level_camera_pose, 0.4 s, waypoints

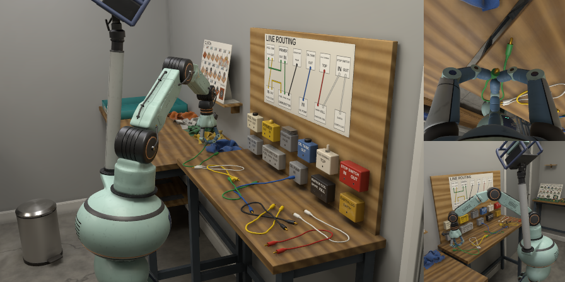R -38 653 2068, -1 100 0, 53 0 -85, 8, tips 0 -14 132, 9 8 131, -9 6 131. Base. Camera 714, -1 29 96, 100 2 0
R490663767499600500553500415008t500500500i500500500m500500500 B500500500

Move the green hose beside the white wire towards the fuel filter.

R497676770500600500536500407000t500506496i494492493m501500500
